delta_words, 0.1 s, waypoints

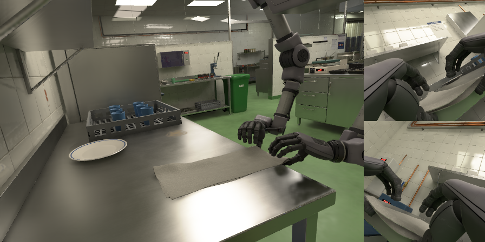R 233 298 702, -38 53 -76, -35 -84 -41, 52, tips 15 6 124, 23 72 125, 5 73 125, -13 74 122, -34 74 109. L 274 301 610, -80 54 24, 55 83 -3, 43, tips 15 -16 125, 23 -73 125, 5 -73 125, -13 -74 122, -33 -72 109. Base. Camera 320, -2 25 97, 100 10 0

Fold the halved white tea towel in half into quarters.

R up 3 away 1 tipaway 0 close 7i500493500m500492500r500492500l502492500 L up 4 tipaway 0 close 15t500492500i500508500m500508500r500508500l502508500 B500500500
